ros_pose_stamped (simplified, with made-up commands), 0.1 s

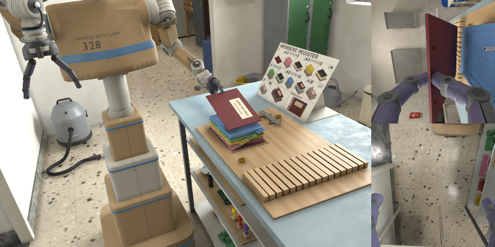R 469 -216 394, 0 0 -100, 0 100 0, 126, tips 0 -74 146, 0 74 147. L 275 428 164, 100 -7 0, 0 0 -100, 0, tips 0 5 144, 0 -9 147. Base. Camera 1420 -110 679, -85 26 -46, 34 93 -10
right_pose: {position: {x: 0.4692, y: -0.2165, z: 0.3944}, orientation: {x: 0.000, y: -1.000, z: 0.001, w: 0.001}}
right_gripper: {position: 0.1261}
right_thumb: {thumb_x: 0.0000, thumb_y: -0.0744, thumb_z: 0.1461}
right_index: {index_x: 0.0000, index_y: 0.0736, index_z: 0.1467}
left_pose: {position: {x: 0.2746, y: 0.4276, z: 0.1636}, orientation: {x: -0.483, y: 0.517, z: -0.518, w: 0.481}}
left_gripper: {position: 0.0000}
left_thumb: {thumb_x: 0.0000, thumb_y: 0.0047, thumb_z: 0.1444}
left_index: {index_x: 0.0000, index_y: -0.0088, index_z: 0.1465}
base: {forward: 0.0000, left: 0.0000, turn_left: 0.000}

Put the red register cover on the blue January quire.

right_pose: {position: {x: 0.4692, y: -0.2166, z: 0.3944}, orientation: {x: 0.000, y: -1.000, z: 0.001, w: 0.001}}
left_pose: {position: {x: 0.2749, y: 0.4276, z: 0.1638}, orientation: {x: -0.481, y: 0.517, z: -0.518, w: 0.482}}
left_thumb: {thumb_x: 0.0000, thumb_y: -0.0202, thumb_z: 0.1294}
left_index: {index_x: 0.0000, index_y: 0.0338, index_z: 0.1130}
base: {forward: -0.0002, left: 0.0000, turn_left: 0.000}
